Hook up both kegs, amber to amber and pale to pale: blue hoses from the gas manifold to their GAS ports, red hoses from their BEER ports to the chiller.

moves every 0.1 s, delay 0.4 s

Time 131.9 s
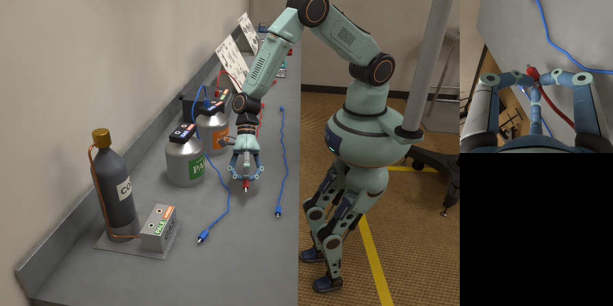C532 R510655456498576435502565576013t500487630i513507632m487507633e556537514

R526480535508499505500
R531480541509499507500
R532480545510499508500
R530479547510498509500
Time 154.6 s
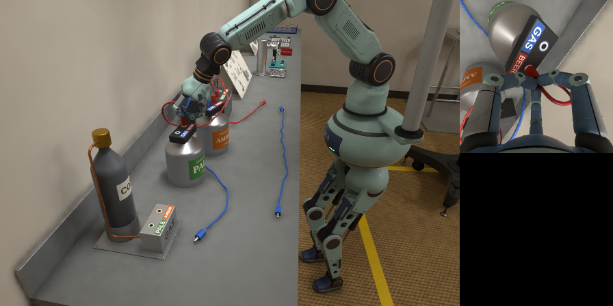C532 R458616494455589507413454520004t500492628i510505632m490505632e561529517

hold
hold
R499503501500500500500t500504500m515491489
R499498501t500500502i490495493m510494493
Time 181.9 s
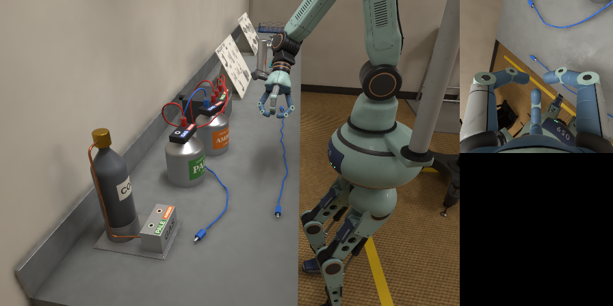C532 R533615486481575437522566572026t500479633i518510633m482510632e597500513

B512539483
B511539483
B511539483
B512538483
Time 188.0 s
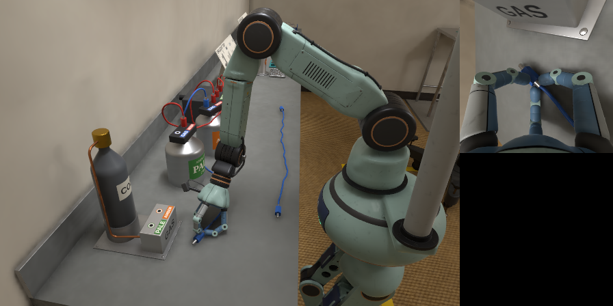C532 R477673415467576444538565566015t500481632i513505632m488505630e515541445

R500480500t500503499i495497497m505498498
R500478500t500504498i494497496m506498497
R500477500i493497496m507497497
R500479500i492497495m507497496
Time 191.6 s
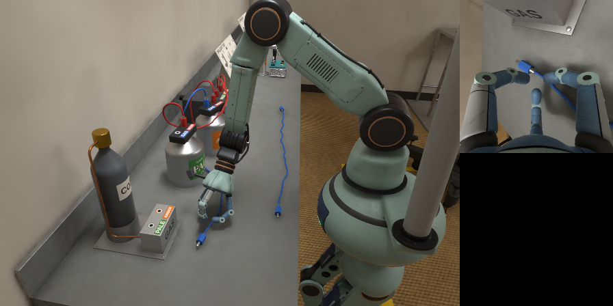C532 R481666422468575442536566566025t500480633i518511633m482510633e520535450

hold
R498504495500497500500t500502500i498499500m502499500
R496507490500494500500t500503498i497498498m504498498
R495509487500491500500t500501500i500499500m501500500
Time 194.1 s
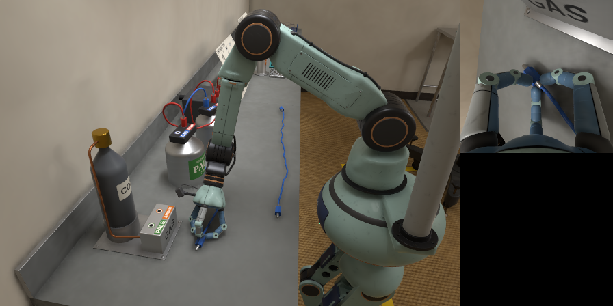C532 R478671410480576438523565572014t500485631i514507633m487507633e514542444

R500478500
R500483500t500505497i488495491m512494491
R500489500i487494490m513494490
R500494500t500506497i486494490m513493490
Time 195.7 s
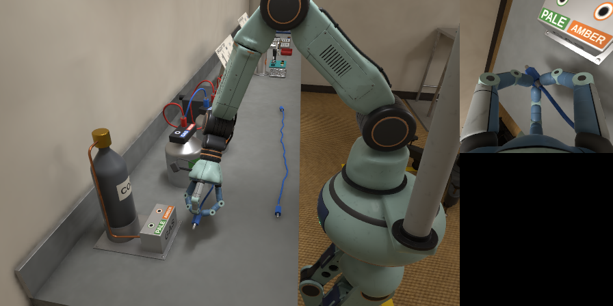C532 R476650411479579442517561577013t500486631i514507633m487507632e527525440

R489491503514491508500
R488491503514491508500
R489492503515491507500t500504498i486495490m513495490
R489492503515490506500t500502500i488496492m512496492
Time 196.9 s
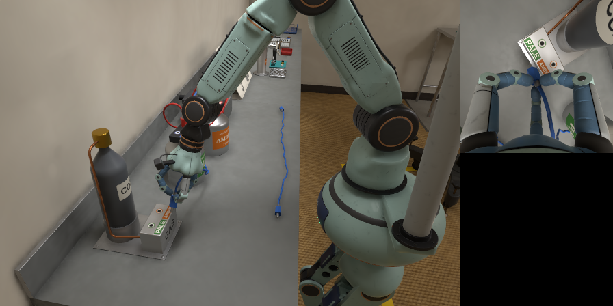C532 R461639416469594486466503594013t500485632i513507632m487507632e536515428

R486495504515490494500
R486496504514489494500i488492492m513493491
R485499504514489493500t500509494m514492490
R486503504513489493500t500510494i487492490m514492489
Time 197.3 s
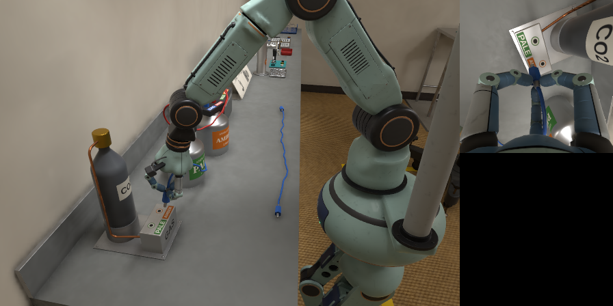C532 R455636419476597505449483584013t500485632i512508631m487507632e533518423

R489507503511491495500i486491489m515492488
R494510501509493496500
R498510500506495497500
R500509500503497499500
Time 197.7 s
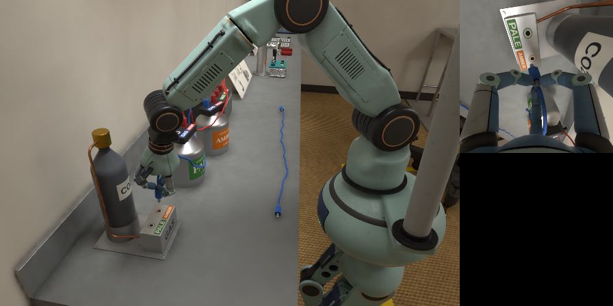C532 R449635421483597519436474572013t500485632i512508632m488507633e529522420

R501508500502499500500
R500506500
R500504500
R500503500
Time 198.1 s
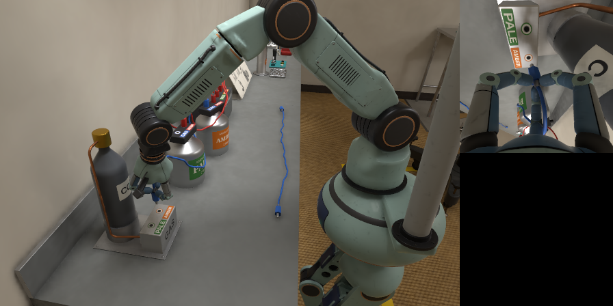C532 R447639422486595529428471562013t500485632i512508632m488507633e523528417

hold
hold
hold
R501501500
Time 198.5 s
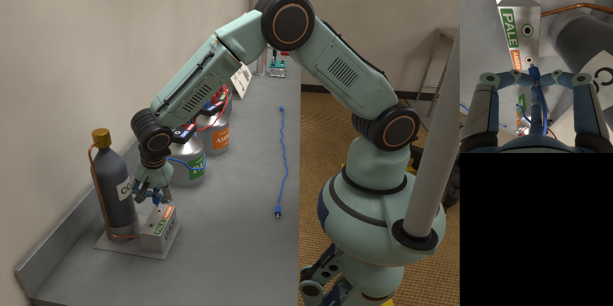C532 R447642422486594530427470562013t500485632i512508632m488507633e522530416

R501503500499500500500
R501504500
R502504501
R502504501
R501504501
R500505500
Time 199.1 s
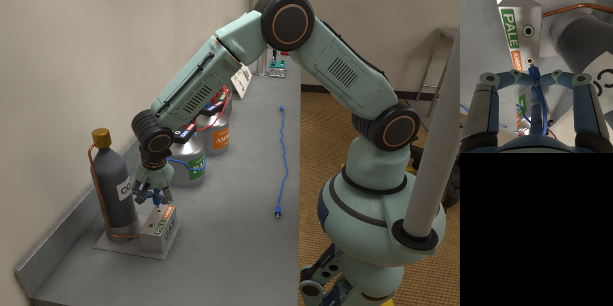C532 R447643422486595529427470562013t500485632i512508632m488507633e522530416

R500505500
R500505500499500501500
R500504500
R500504500500500500500
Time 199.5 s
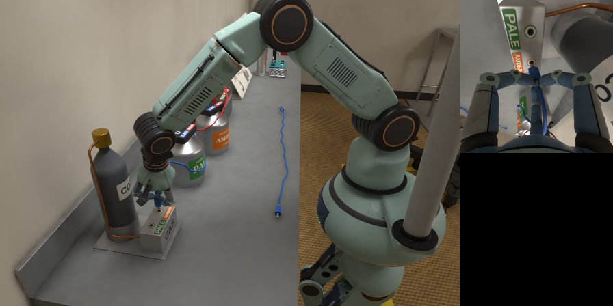C532 R448644422486595529427470562013t500485632i512508632m488507633e522530417

R500506500
R500507500
R500508500
R500508500
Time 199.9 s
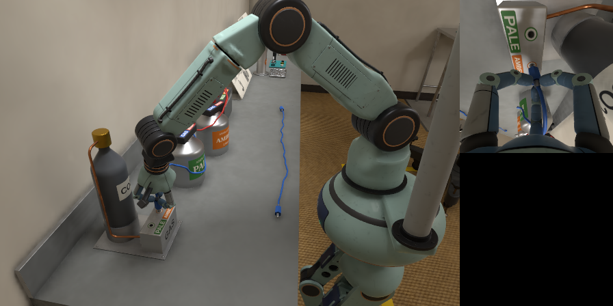C532 R448646422485595528428470562013t500485632i512508632m488507633e521531417

R501509500
R501510501
R500512501
R500513501
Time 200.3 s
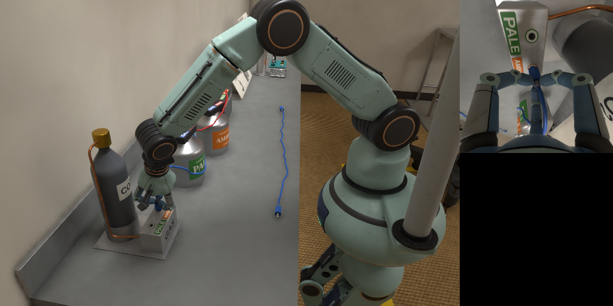C532 R448648422485595529428470562013t500485632i512508632m488507633e520532416

R500514501
R500512501
hold
hold
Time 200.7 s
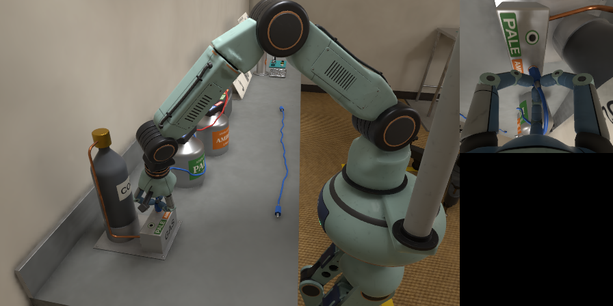C532 R448649422485595528428470562013t500486631i512509632m488508633e520533416

R500504501t500508497i487491492m514491491
R500498500500500500500t500502499i494495496m506495495
R500496500t500496501i502500500m498500499
R500495501t500494501i506502500m495503499
R500493500t500493501i507503501m494504500
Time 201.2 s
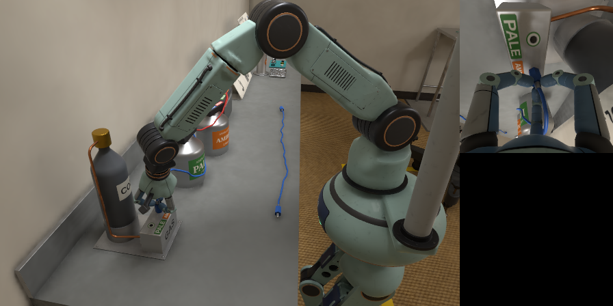C532 R448650422485595528428470562013t500486630i512509631m487508632e519534416

R501494499t500496501i505502501m494504501
R503493497i502501501m495503501
R506489495
R509475492
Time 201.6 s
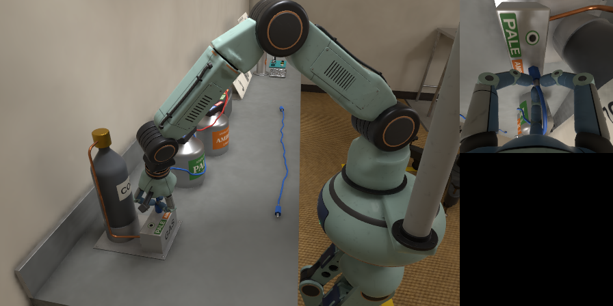C532 R448649422484595528428469562016t500483632i513508631m487507632e520532416

R514461490499501500500
R524452492494504500500m502499500
R535454497489508501500
R546472509485512501500
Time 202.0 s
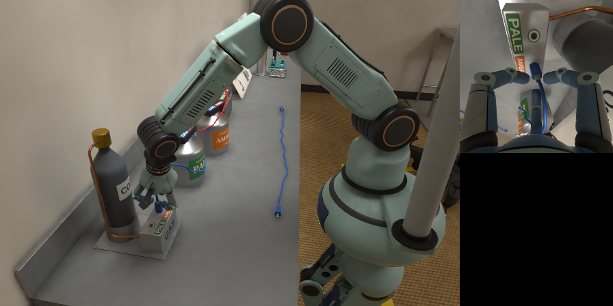C532 R450644420484595528428469562027t500479633i518510633m480512633e524528416

R554494521482515500500
R556510527479516499500
R555518530478517498500
R553522531479517497500
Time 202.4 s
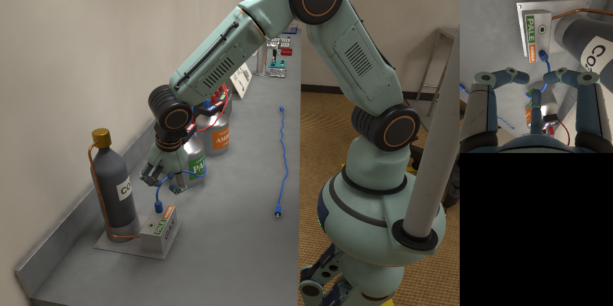C532 R459627417484596521432474568027t500479633i518510633m481511633e537516419

R552522530479516495500
R552522530479516494500
R552522530479516493500
R552522529479516492500
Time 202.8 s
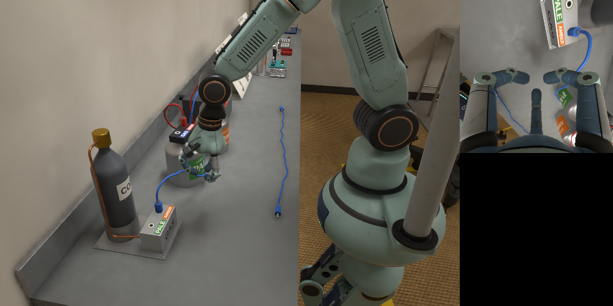C532 R483629427486599495450497587026t500479633i518510633m482511633e552506430

R553523528480515491500
R553525527481513491500
R551527525483512490500
R542530517486509491500
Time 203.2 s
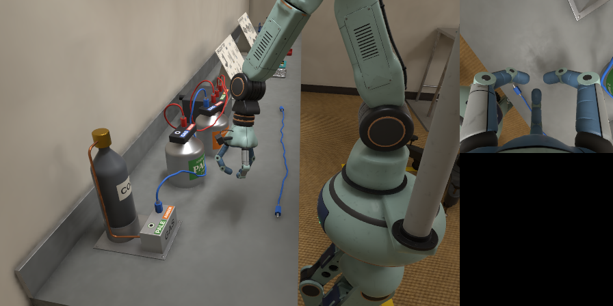C532 R506639439489594467474529592026t500479633i518510633m482511633e554506442

R530530508490506493500
R515524500494503495500
R505518496497502496500
R501512495
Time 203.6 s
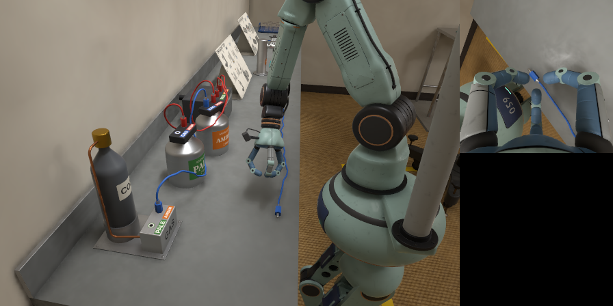C532 R529649450490582443498557582026t500479633i518510633m482511633e550515465

R500508496
R500505498
R500503499
hold
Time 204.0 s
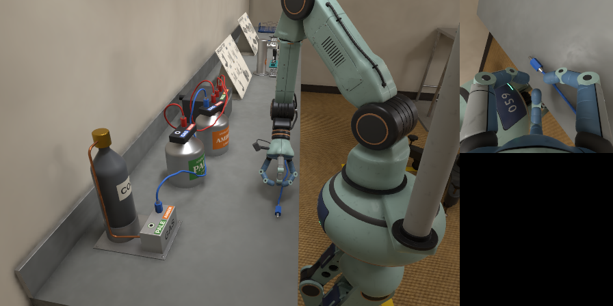C532 R537659451492575434508566575026t500479633i518510633m482511633e546527479

hold
hold
R500506496500501500500t500501500i498499499m502499499
R501513492500502500500t500505497i493496496m507496496
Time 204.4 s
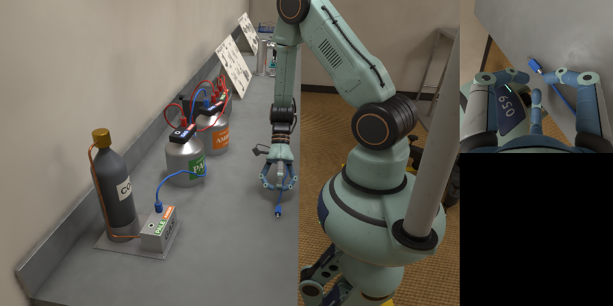C532 R537661449493575435509566575026t500479633i518510633m482511633e544529480

R501518489500504500500t500502499i497498498m503498498
R501520487500505500500t500505497i493496496m507496496
R502518489500504500500t500500501i499500501m501500501
R501515492t500504499i495497498m505497498
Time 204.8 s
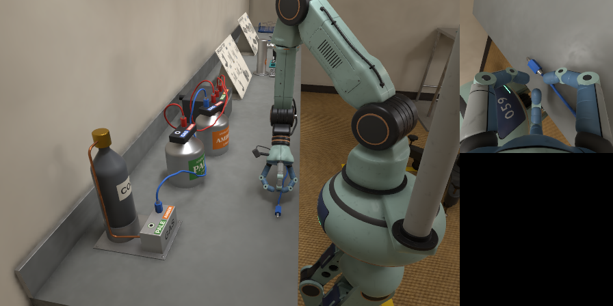C532 R537663448492575435510566575025t500480633i518510632m482510632e543530480

R500511495t500498502i504502503m496502503
R500508496
R499505495t500497502i505503503
R499504492i498500502m502499502
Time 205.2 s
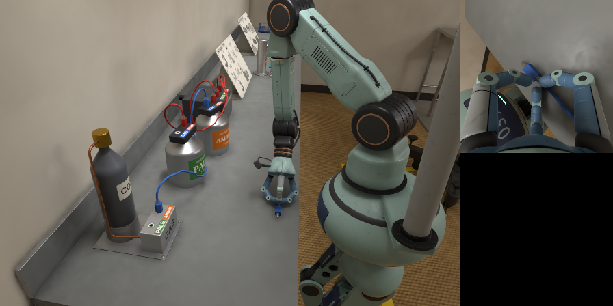C532 R537671444488575435514566574014t500484631i512507630m488507630e539537484

R498504491
R498505491500500500500i499501502
R499506494t500501500i499501500m502501499
R499507496t500504499i496500498m504500498
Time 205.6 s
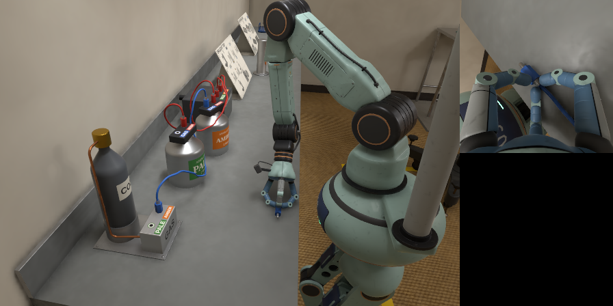C532 R537673442488575435514566574016t500483631i514506631m486507631e536540484

R499507497
hold
R499503497
R499498497
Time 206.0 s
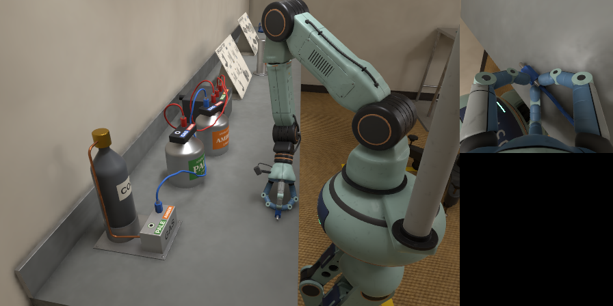C532 R537673440488576436514565574015t500481632i513505631m488504631e535540483

R499494498
R499490499m503499498
R500484500t500503499i496499498m505498497
R500480500i495498498
R500477500t500503499i494498497m506497497
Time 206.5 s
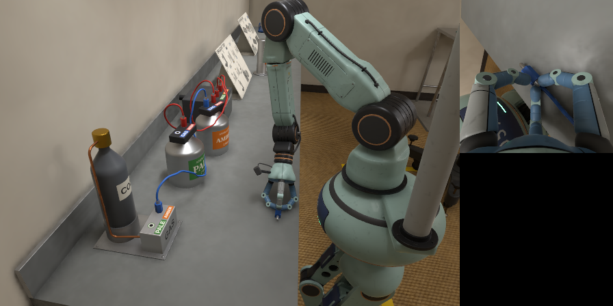C532 R536673439488576436514565574012t500483631i512506631m489505631e535540482

R500476500t500503499i493497496m507497496
R500479500i492497495m508496495
R500483500t500503499m509496494
R500489500t500503498i491497494m510496493
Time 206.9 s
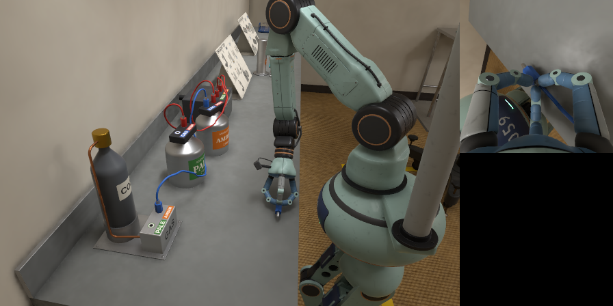C532 R536666439488576436514565574010t500486631i512505631m489506632e539531478

R499493500t500504498i490496493
Ri489496493m511495492
R500499500t500504498i488496492m512495491
Ri488495491m513495490
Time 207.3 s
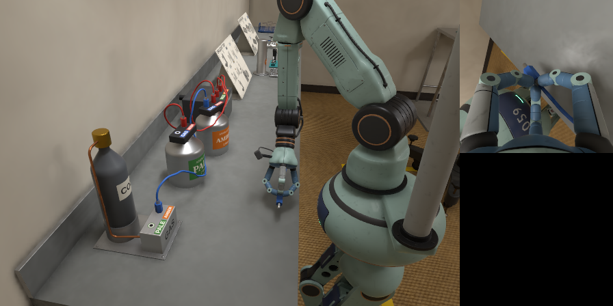C532 R536657439488576436514565574009t500487630i511505631m489505632e544523473

Rt500505498i487495492m513495491
Rt500505498i487495491m514494491
Rt500505498i486494490m514494490
Rt500505498m515494489
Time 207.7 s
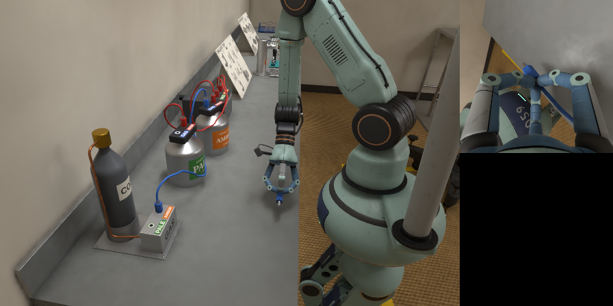C532 R536656439488576436514566574006t500490629i511504631m490504631e545523472

Rt500504499i485494489
hold
hold
R501507503t500504499
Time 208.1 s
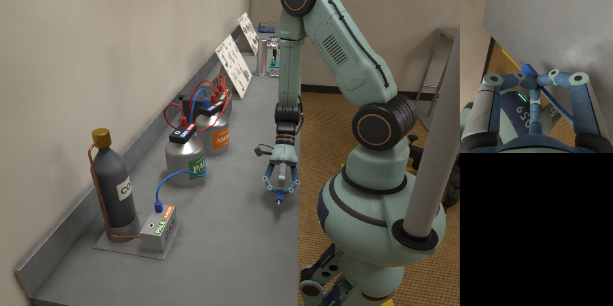C532 R536656439488575436514566574003t500492627i510504632m490503632e545523472

R501515507
R501523509
R502527509
R502525507
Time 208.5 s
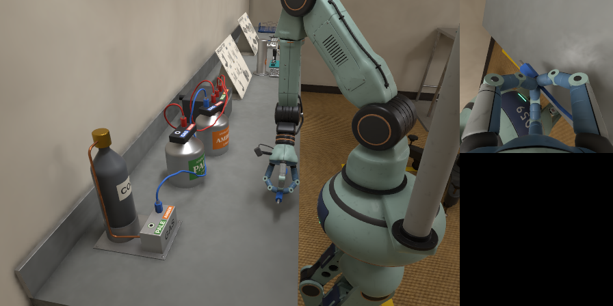C532 R536656439488575436514566574003t500493627i510504633m490503632e545523472

R501520504t500504499i485493488m516493488
R500514501
R500509500m516494488
Rt500500501i490496491m510497491
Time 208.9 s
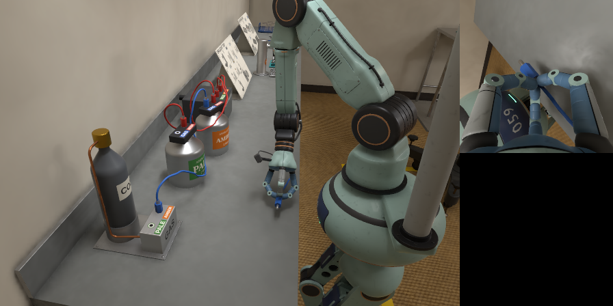C532 R537665442488575435514566574003t500493627i510504633m490503633e541532480

R500499500t500492503i500502497m500503497
R500497500t500487504i507506499m493507499
R500497500t500486505i508507500m492508500
R500497500i508506501m492507501
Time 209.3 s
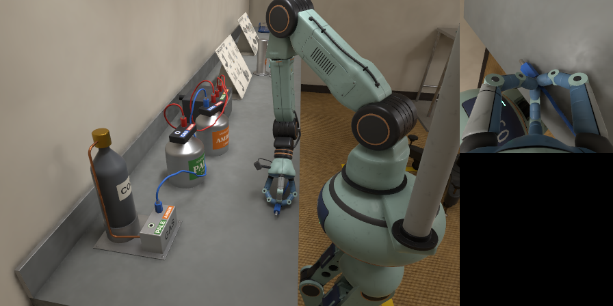C532 R537672443488575435514566574002t500493628i510504633m490503633e538539484

R500496501t500497501i504503501m496503501
R501493504m499500500
R502491508m500499500
R502491508
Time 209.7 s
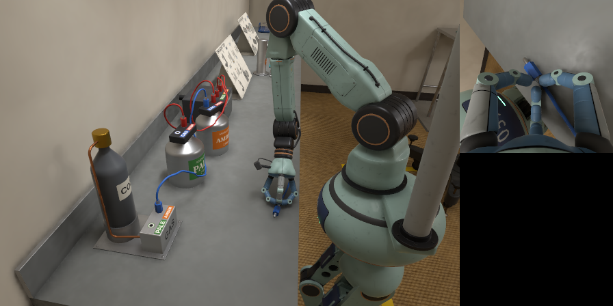C532 R537671443488575436514566574018t500482632i514508632m486508632e538538484

R501493506i500499500
R501495505
R500496504
R500497502
